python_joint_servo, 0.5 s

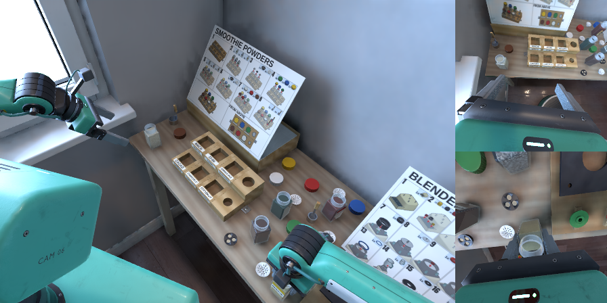R joints 73 72 -94 142 -110 82 -82, 344 -282 859, 0 0 -100, -44 -90 0, 46. L joints 133 76 -125 135 -93 52 -155, 490 260 1067, 50 -37 -79, -60 -80 0, 110. Torso joints 610. Base. Camera 64 -219 1624, 62 22 -75, 36 -93 2
right.servo_j([1.272, 1.249, -1.638, 2.477, -1.914, 1.432, -1.433])
right.gripper.move(0.046)
left.servo_j([2.319, 1.322, -2.178, 2.359, -1.629, 0.916, -2.706])
left.gripper.move(0.110)
torso.move(0.610)
base.move(0.000, 0.000, 0.000)

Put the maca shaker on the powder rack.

right.servo_j([1.378, 1.260, -1.534, 2.502, -1.731, 1.531, -1.444])
right.gripper.move(0.039)
